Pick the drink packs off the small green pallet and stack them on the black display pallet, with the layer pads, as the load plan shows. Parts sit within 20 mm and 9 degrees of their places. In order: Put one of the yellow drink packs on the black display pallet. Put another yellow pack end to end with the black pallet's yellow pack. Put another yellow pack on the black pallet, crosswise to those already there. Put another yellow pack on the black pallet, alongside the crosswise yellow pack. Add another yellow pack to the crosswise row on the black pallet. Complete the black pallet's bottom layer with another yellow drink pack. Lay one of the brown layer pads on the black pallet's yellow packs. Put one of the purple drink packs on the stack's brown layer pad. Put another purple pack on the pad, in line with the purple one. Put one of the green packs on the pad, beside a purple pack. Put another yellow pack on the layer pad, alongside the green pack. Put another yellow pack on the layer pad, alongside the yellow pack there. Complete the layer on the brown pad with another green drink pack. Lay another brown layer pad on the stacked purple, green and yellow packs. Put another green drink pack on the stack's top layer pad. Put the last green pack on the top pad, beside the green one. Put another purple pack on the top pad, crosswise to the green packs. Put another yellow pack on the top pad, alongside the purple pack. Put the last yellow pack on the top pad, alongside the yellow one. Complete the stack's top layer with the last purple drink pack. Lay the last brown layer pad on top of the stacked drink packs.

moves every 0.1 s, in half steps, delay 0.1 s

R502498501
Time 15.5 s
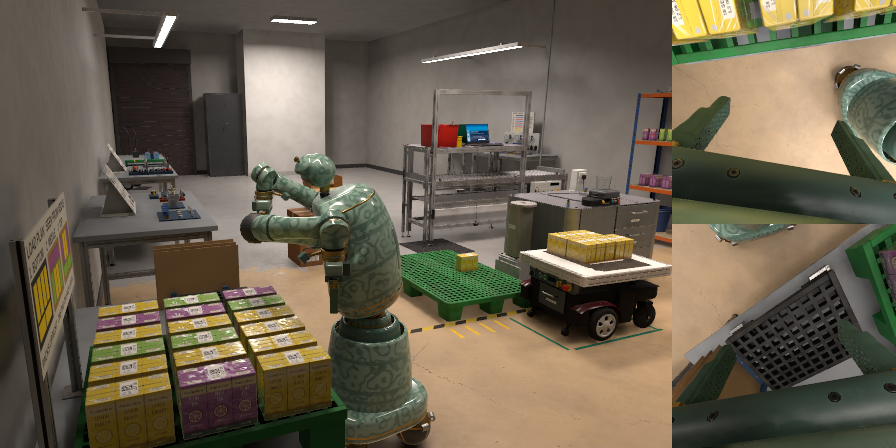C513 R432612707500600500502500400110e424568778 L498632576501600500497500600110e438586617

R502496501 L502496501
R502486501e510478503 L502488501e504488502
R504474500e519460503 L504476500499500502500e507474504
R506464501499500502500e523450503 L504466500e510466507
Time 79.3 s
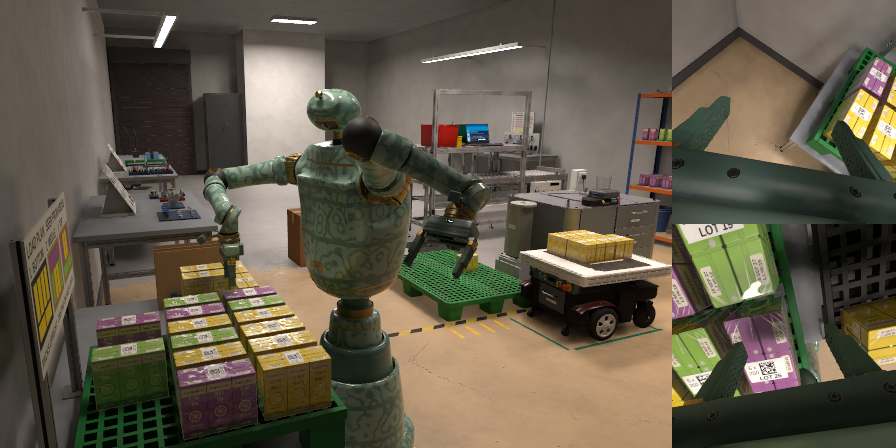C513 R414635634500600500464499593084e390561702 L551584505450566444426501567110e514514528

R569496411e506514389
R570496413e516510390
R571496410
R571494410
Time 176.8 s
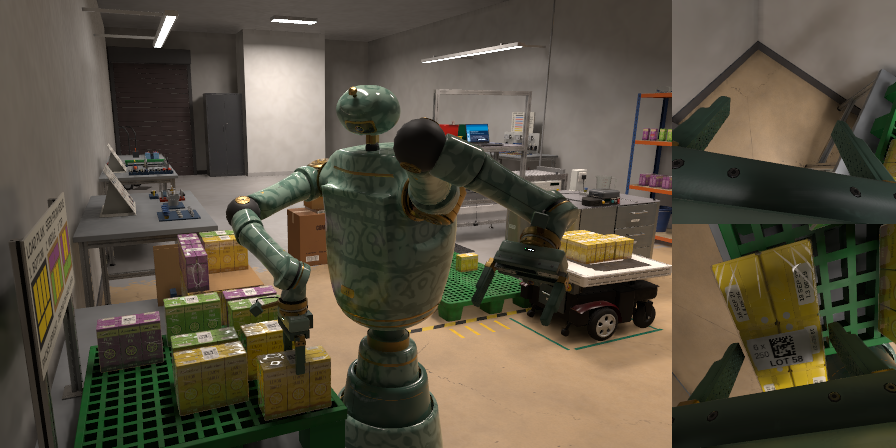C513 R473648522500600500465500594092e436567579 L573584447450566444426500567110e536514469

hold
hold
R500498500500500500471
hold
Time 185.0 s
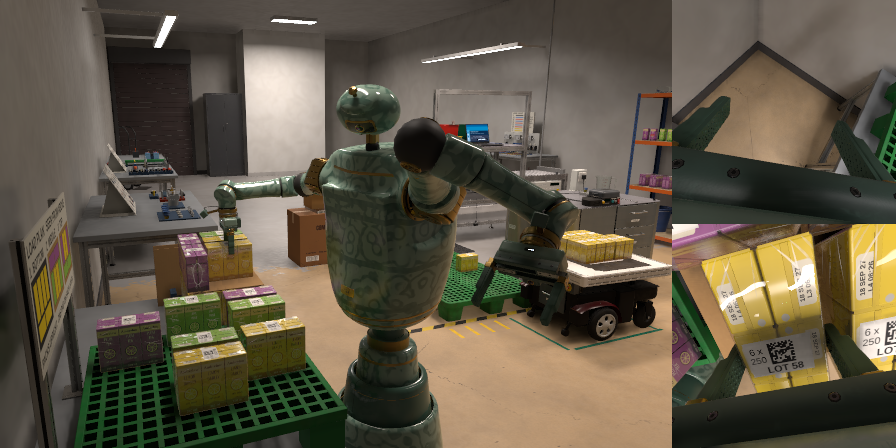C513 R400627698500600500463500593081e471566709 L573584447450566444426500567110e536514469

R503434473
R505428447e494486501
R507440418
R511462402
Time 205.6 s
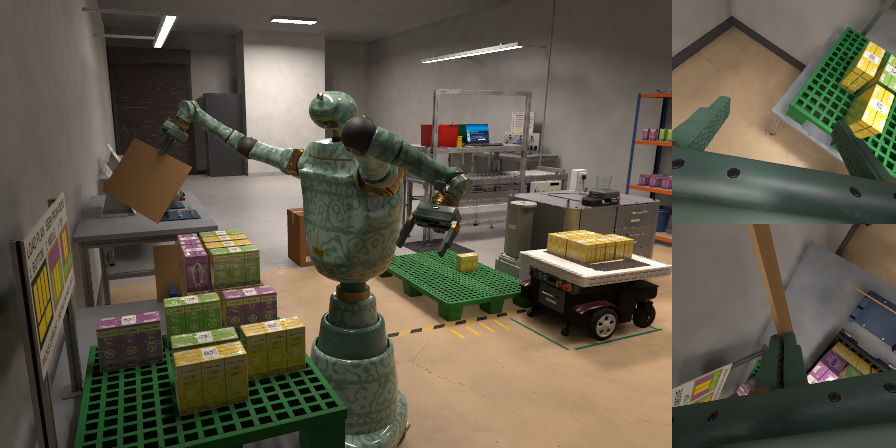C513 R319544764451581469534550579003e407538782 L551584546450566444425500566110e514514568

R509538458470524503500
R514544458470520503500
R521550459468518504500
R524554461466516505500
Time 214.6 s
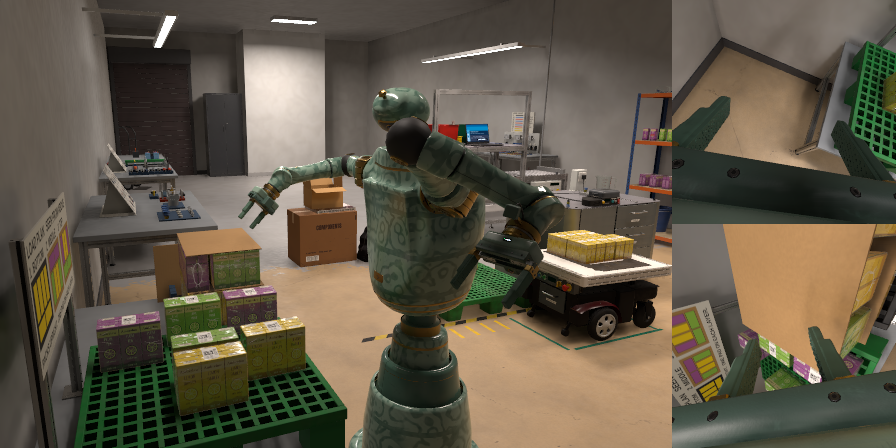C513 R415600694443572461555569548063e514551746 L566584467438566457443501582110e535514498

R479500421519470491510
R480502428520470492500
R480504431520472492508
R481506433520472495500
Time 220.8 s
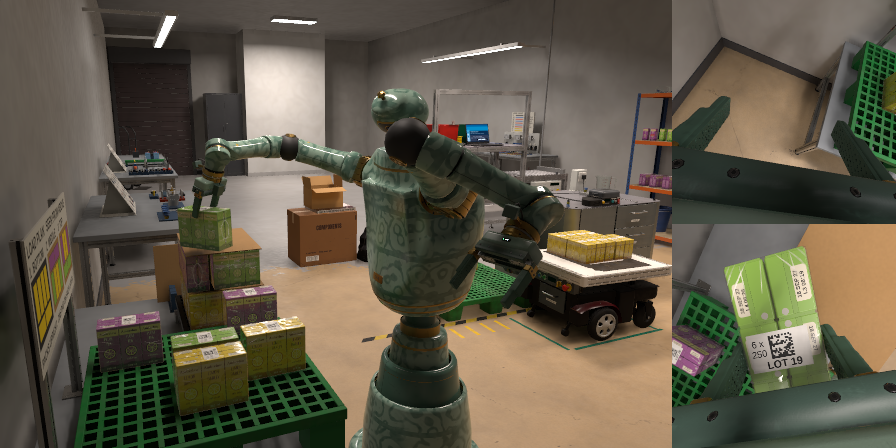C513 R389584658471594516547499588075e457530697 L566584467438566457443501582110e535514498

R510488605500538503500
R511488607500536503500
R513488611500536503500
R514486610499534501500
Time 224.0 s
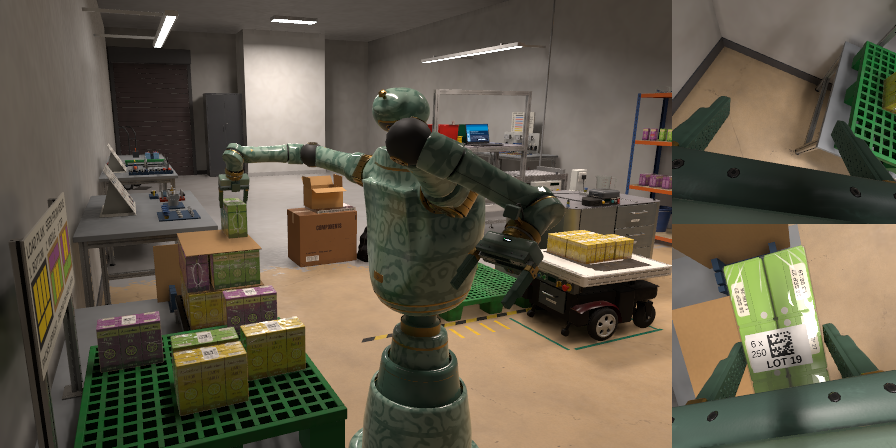C513 R398592733487594532593500537081e476540727 L566584467438566457443501582110e535514497

hold
hold
hold
R501476499500498500500
R503452492500494500500
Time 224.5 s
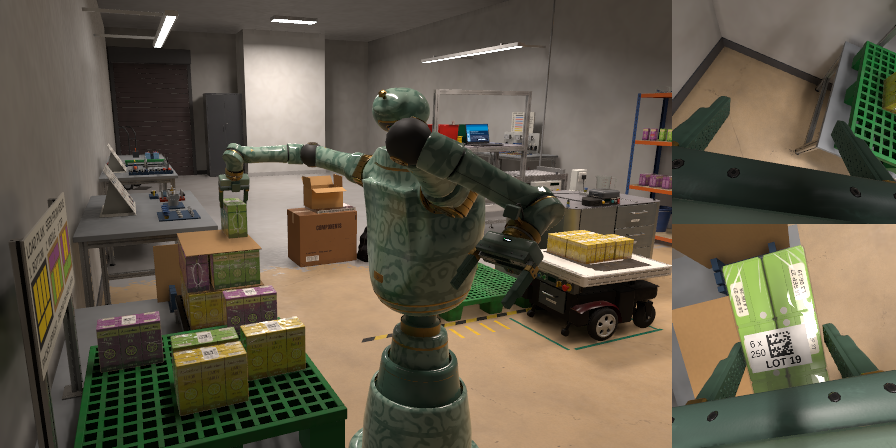C513 R398592733487594532593500537081e476540727 L566584467438566457443500582110e535514497

R513442461500490500500
R523448427500486500500
R528466406500484500500
R528486398500482500503
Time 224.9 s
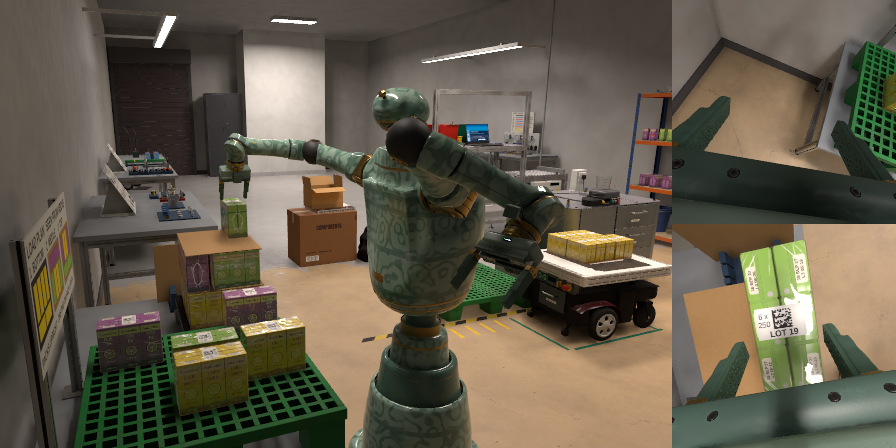C513 R400582728485594531591500542081e478537728 L566584467438566457443501582110e535514498

R528506395500480500500
R527520394499478499500
R525528395499474499500e488492487
R525534395499472499500
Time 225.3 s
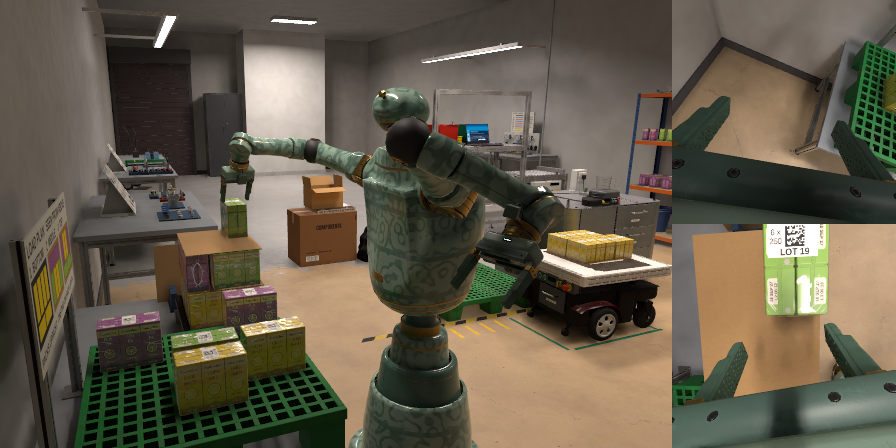C513 R406581703480594529583501556084e477536727 L566584467438566457443501582110e535514498

R525536395499472499500
R524542396499470499504
R521544396499468499500
R522544398497466500500
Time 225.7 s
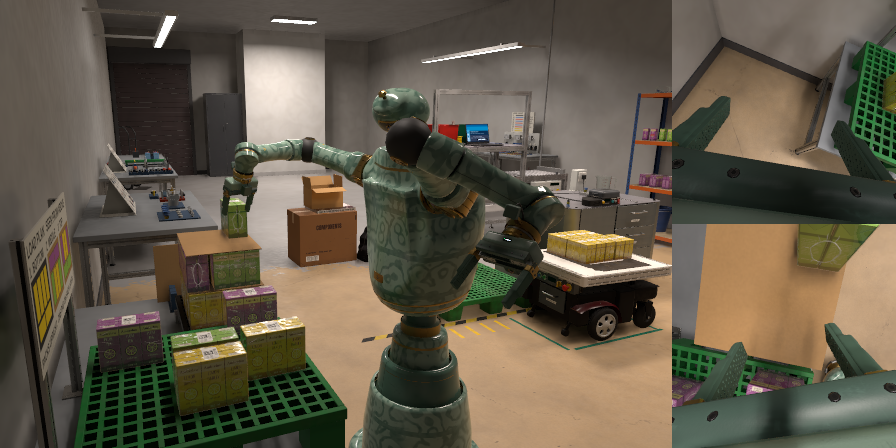C513 R411589681475594524569500572088e472535722 L566584467438566457443501582110e535514498

R524544396497464500500
R525544395499464499500
R525544395499466499500
R525544395497466500503
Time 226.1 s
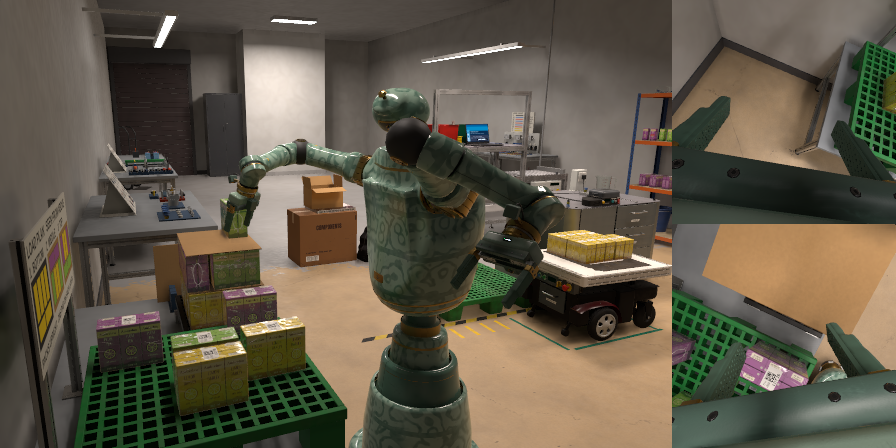C513 R415598659470594517549500587088e465536713 L566584467438566457443501582110e535514498

R524544396497466500500e464506438
R527544396499466499500
R528542395499468499500
R528542395499472499500
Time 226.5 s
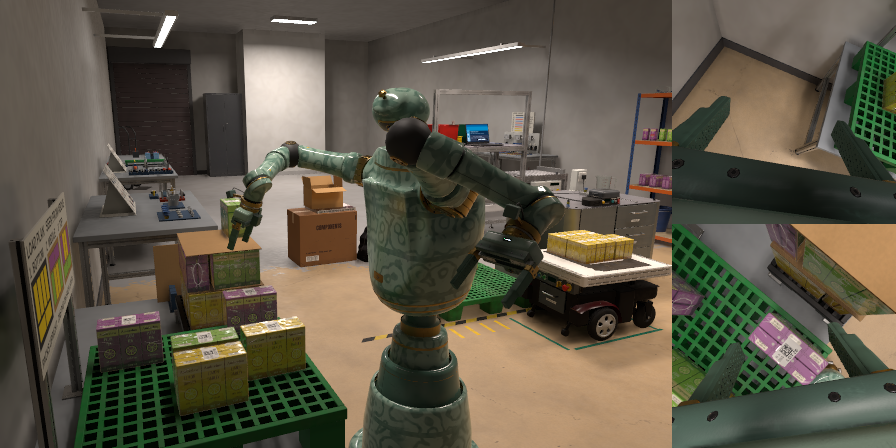C513 R420607637467594509526500597091e457537700 L566584467438566457443501582110e535514498

R528542398497474500500
R528540398497476500500
R530542396497478500500
R531542398500480500500
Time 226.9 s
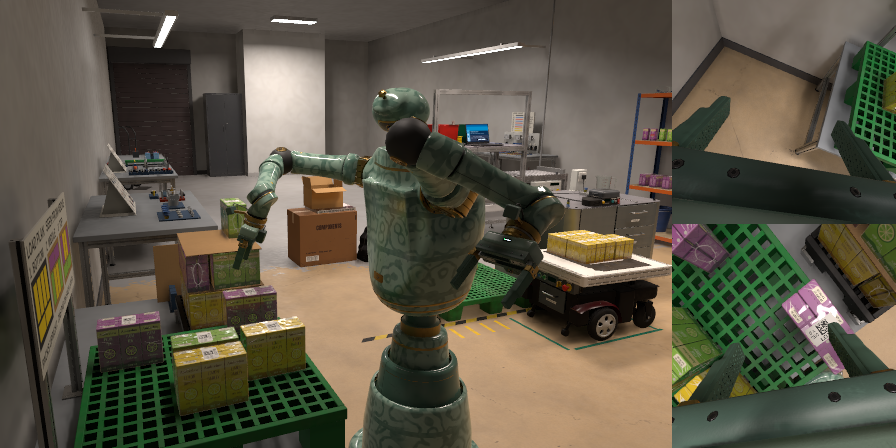C513 R425615616466594503507500600091e451542683 L566584467439566457443501582110e535514498

R531544398500480500500
R528544401497482500500
R525542412497486500500
R523538424497490500500
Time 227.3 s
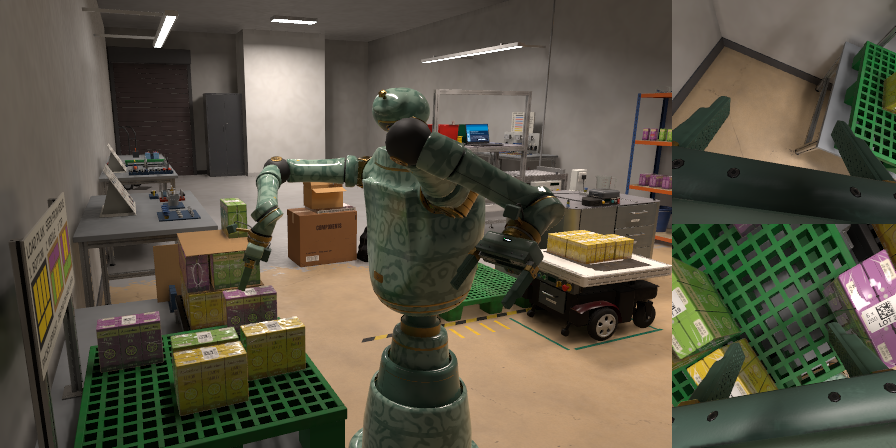C513 R431624594466594498493500600091e450549663 L566584467439566457443501582110e535514498

R518528446
R513518464
R506508480
hold
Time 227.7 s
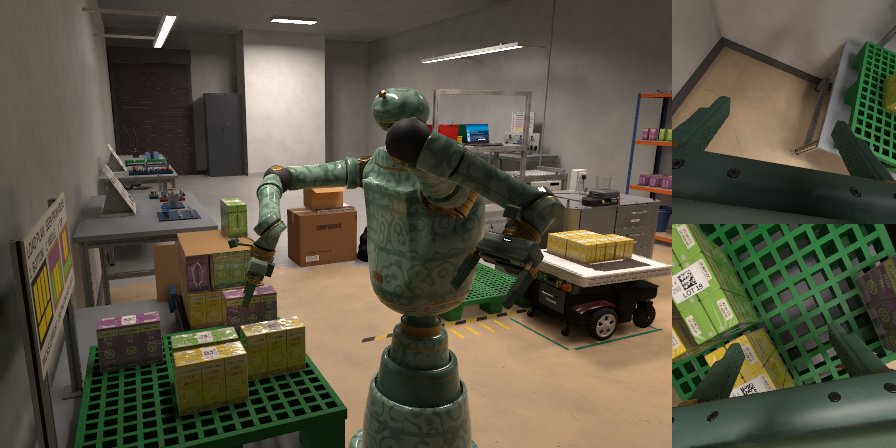C513 R435631582466594496489500599091e451554652 L566584467438566457443500582110e535514498

R500500500
R501500501500500500500
R501500501
B502499502
B506497507
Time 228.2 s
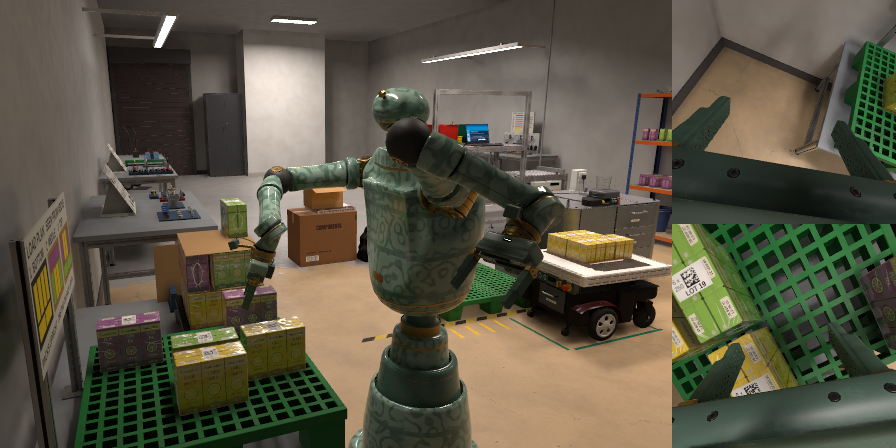C513 R435631581466594496489500599091e452555651 L566584467438566457443500582110e535514498

B511495512
B515492516
B519490520
B522489524
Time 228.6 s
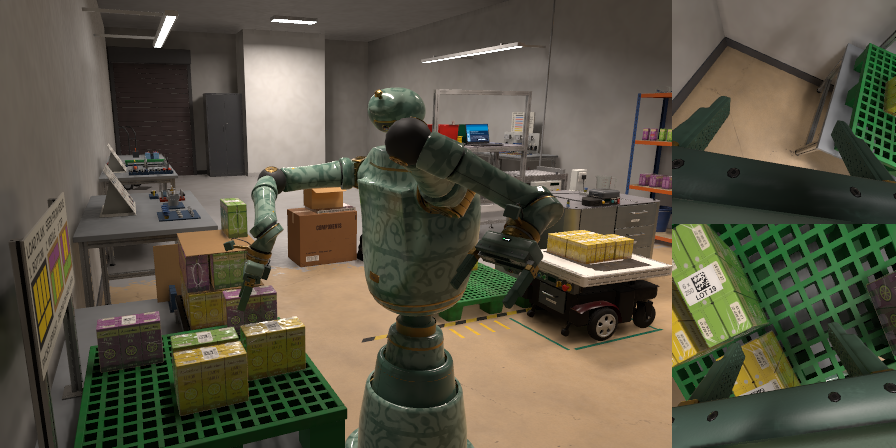C513 R432631577466594495485500599091e446555648 L566584467440566455441500581110e534514497

B524488526
B526488528
B527487529
B527487528
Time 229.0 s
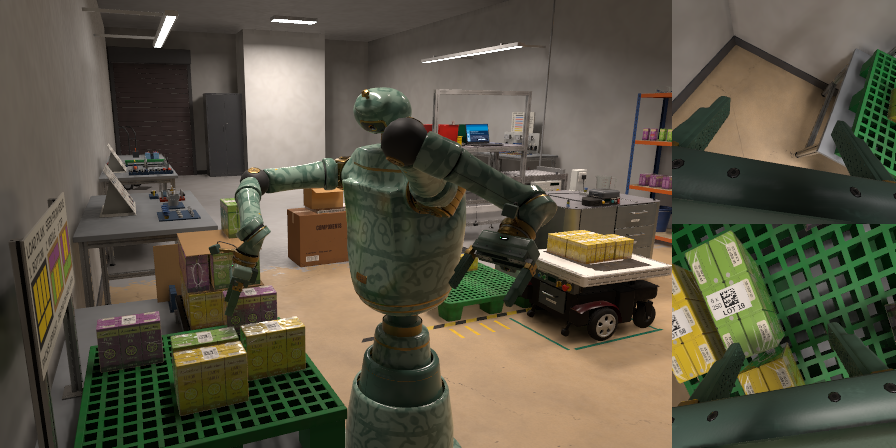C513 R424631568467594492478500598091e433555639 L567584469443566451435500576110e532514496

B526487527
B524488526
B522489523
B518491519
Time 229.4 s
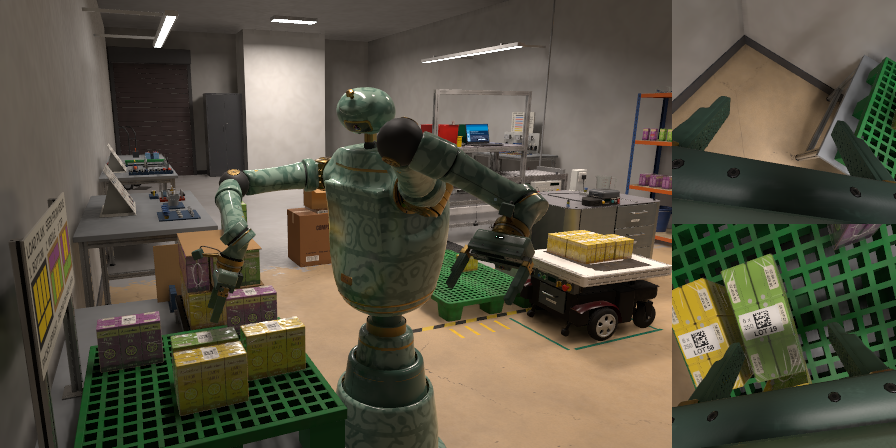C513 R416631557468594489470500595091e419555629 L566584470448566446429501570110e530514494

B514493515
B510495511
B506497506
hold
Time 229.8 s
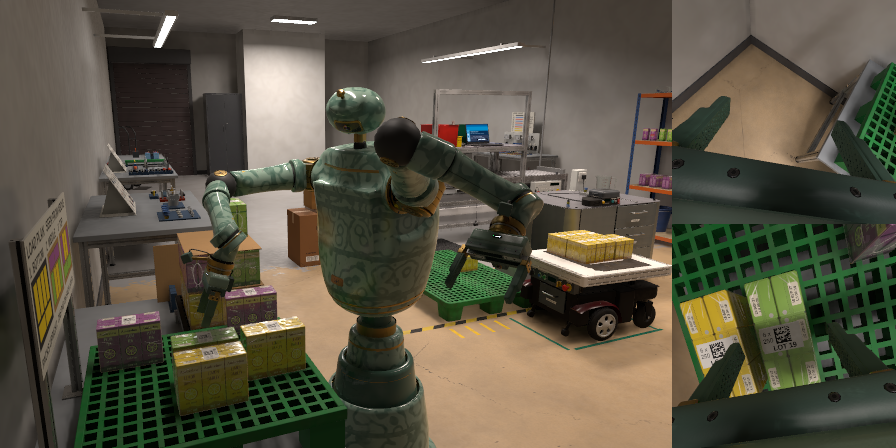C513 R412631551468594488466500594091e412555623 L566584471450566444425501567110e529514493

hold
hold
R503516501
R503532501500498500500
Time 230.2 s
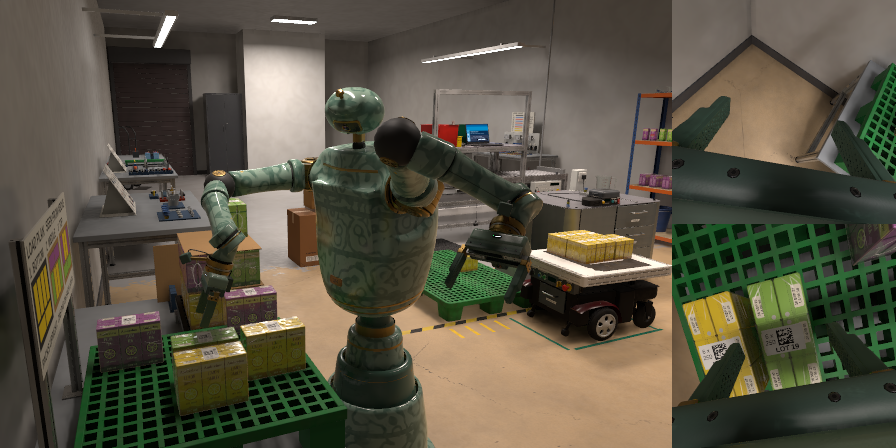C513 R412631550468594488465500594091e411555622 L566584471450566444425500566110e529514493

R503542501
R501544502
R501548502
R501544502
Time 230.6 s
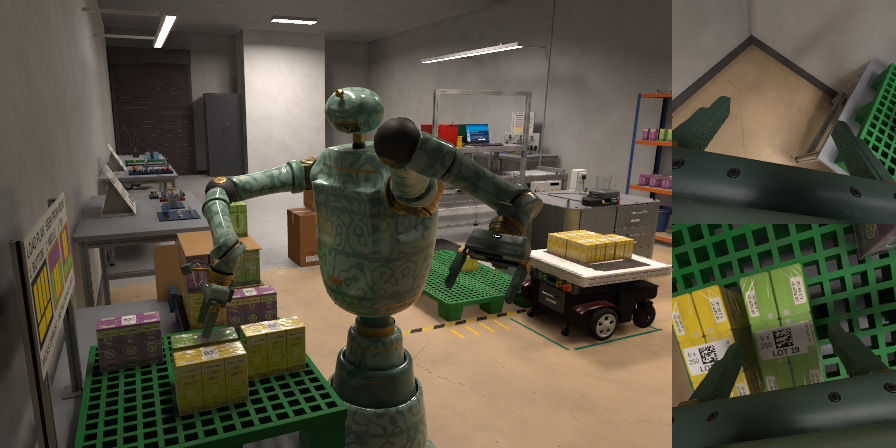C513 R412639550468594488464500593091e412560621 L566584471450566444425500566110e529514493

R503534501
R500524500
R500512500
hold
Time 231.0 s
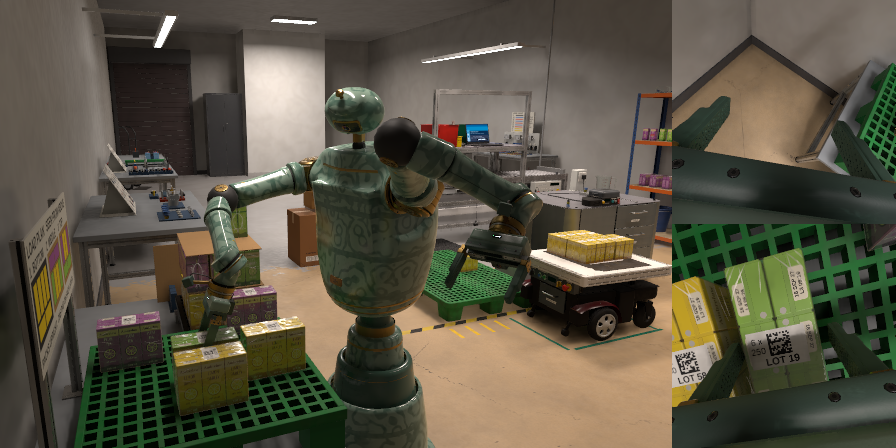C513 R412647550468594488464500593091e414565621 L566584471450566444425500566110e529514493

hold
R501498502500500500472
hold
hold
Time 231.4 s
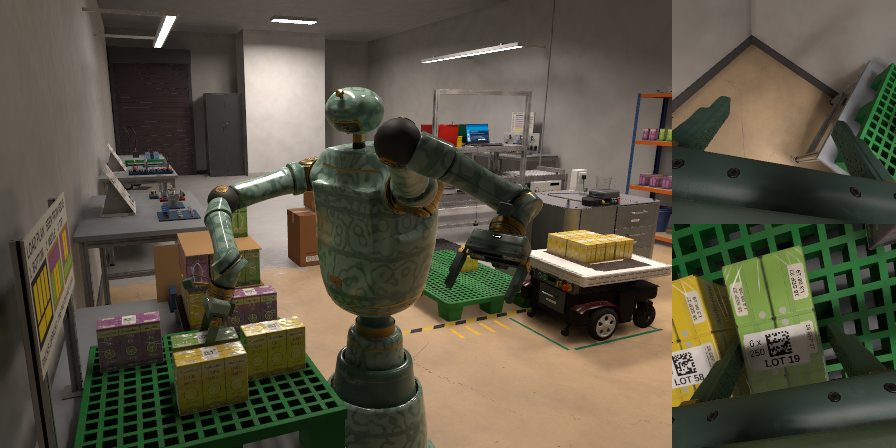C513 R412648550468594487464500593075e414566621 L566584471450566444425500566110e529514493

hold
R498496501
R498476501498496501500
R498448501498490501500
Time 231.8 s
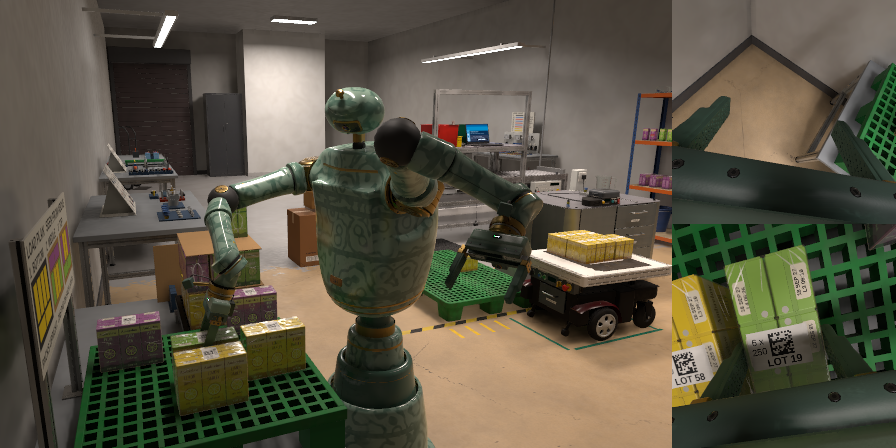C513 R412648550468594488464500593075e414565620 L566584471450566444425500566110e529514493

R496408500498484501500
R495376507498480501500
R479376523496478502500
R460392538497474504500
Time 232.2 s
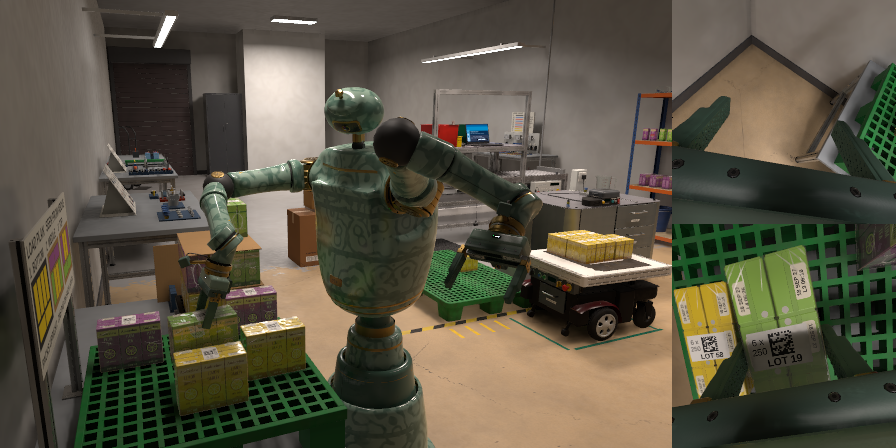C513 R411630552471595485452500588075e410556625 L566584471450566444425500567110e529514493

R446406551497472504500
R441408555497470504500
R444410560497468504500
R449412565497466504500
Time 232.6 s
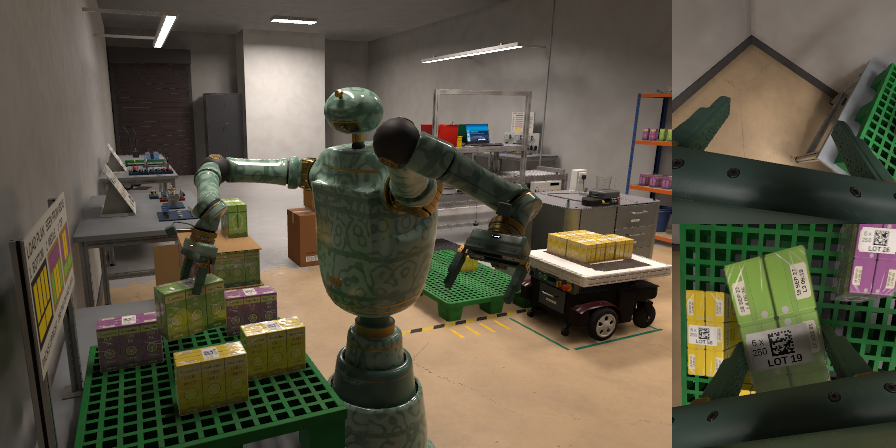C513 R400613563475594479434500575075e404544642 L566584471450566444425500567110e529514493

R459420571496464502500
R468426575496462502500
R478434581497462504500
R489440584497464504500
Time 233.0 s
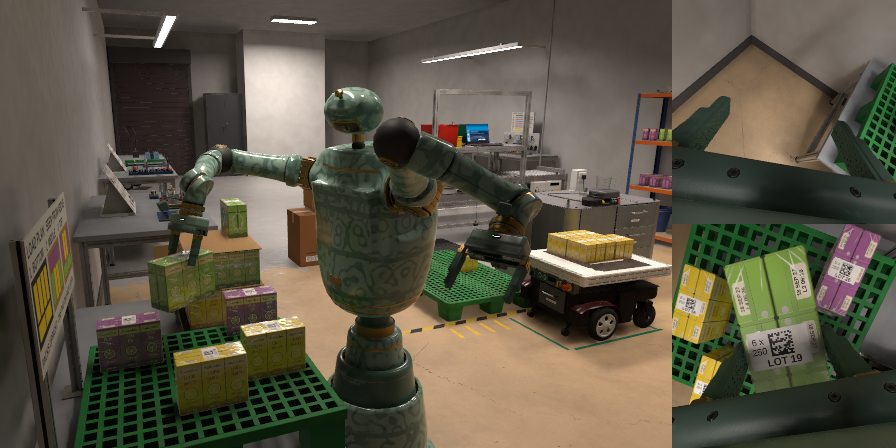C513 R392600579483594472416501554075e404538663 L566584471450566444425500567110e529514493

R500446587499462503500e522490598
R508450589498462501500e533492596
R515458593496464502500e537500596
R520462594496464502500
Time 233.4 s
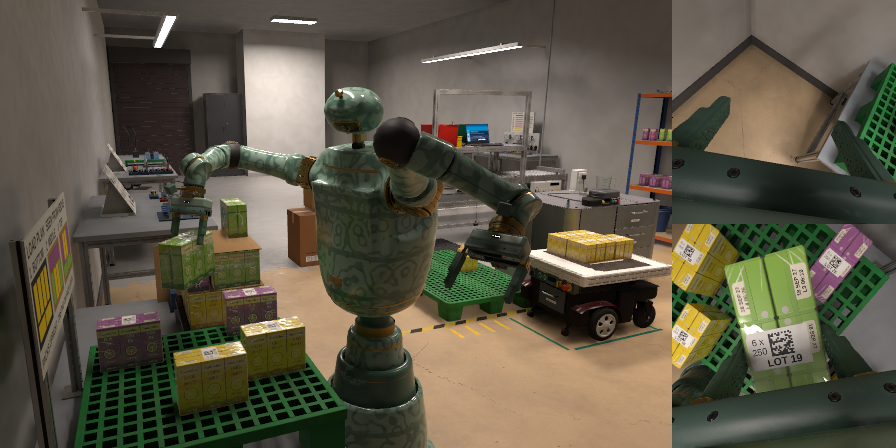C513 R392592598492594468404501528075e408536684 L566584471450566444425500567110e529514493

R525464598498462501500
R529466603498462501500
R533468605496464502500
R534470607496468502500
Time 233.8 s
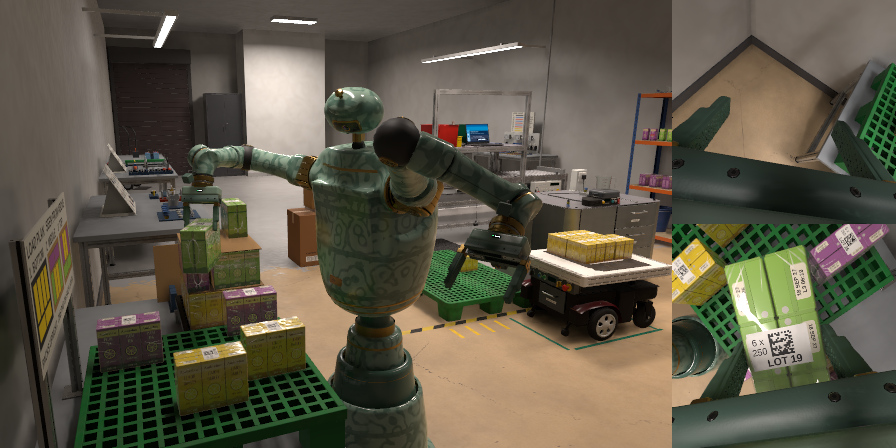C513 R397587619501594467400501500075e418540703 L566584471450566444425500567110e529514493

R537474608498470501500
R538478607498472501500
R539482604496474500500
R541486603496478500500e581560551
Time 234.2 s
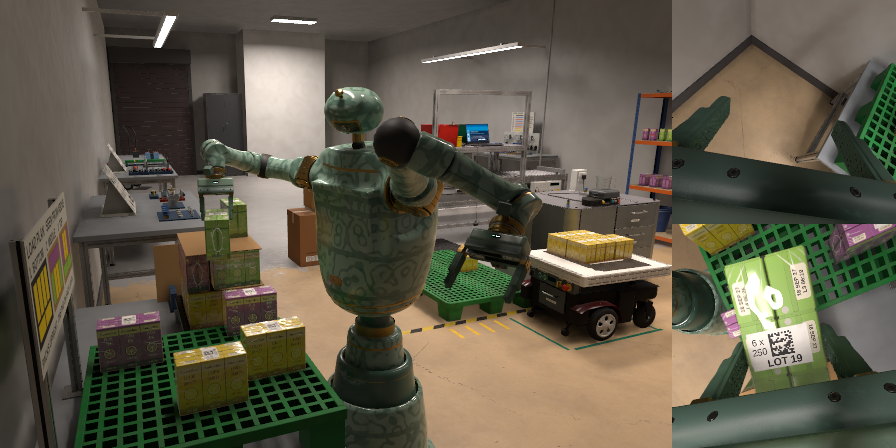C513 R405585642508595468403500477075e433550719 L566584471450566444425501567110e529514493

R540486606497480499500
R540488606497484499500
R532488608497492499500
R527488606496498500500
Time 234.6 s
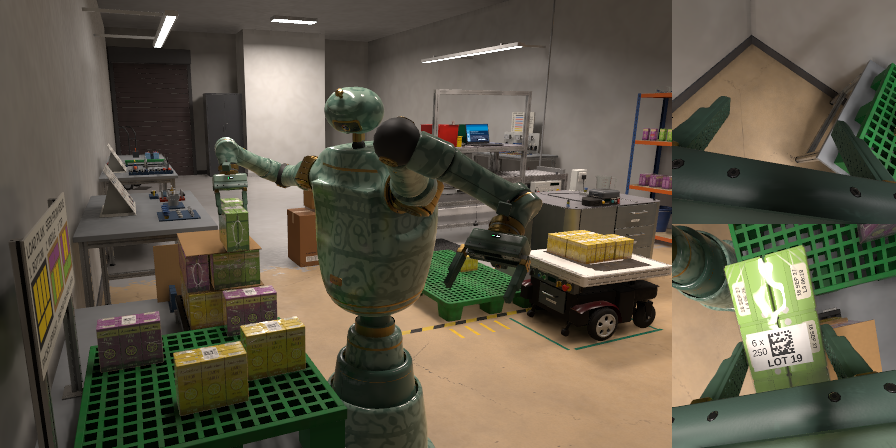C513 R413584665513594470407501464075e450560729 L566584471450566444425501567110e529514493

R517488598
R510488584e559492515
R504488562e537494509
R500488541
